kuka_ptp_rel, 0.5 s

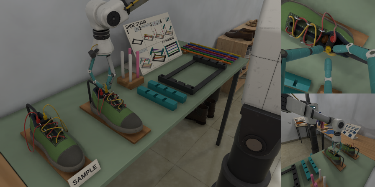R joints 93 25 -113 98 89 -68 82, 582 -59 947, 0 0 -100, 98 -18 0, 22, tips 0 -17 199, 15 9 200, -15 9 199. Torso joints 479. Camera -10 487 1419, 51 -67 -54, -80 -61 1

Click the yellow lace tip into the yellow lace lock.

PTP_REL {A1 -0.13, A2 -0.13, A3 -0.02, A4 0.03, A5 -0.14, A6 0.07, A7 0.20}
GRIP(22.3)
